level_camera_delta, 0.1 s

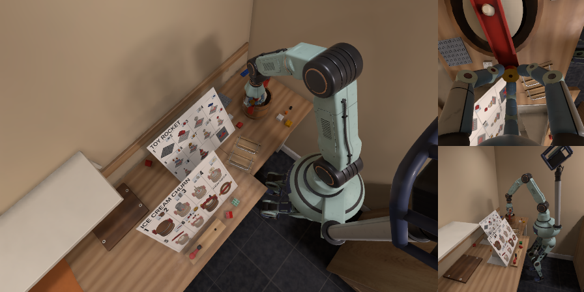R 130 893 597, 0 100 0, 23 0 -97, 23, tips 0 -20 147, 17 10 146, -16 9 147. Base. Camera 1861, -4 93 37, 100 4 0

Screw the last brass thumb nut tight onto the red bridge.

R500500500500514500485t500511495i487492493m512492493 B500500500
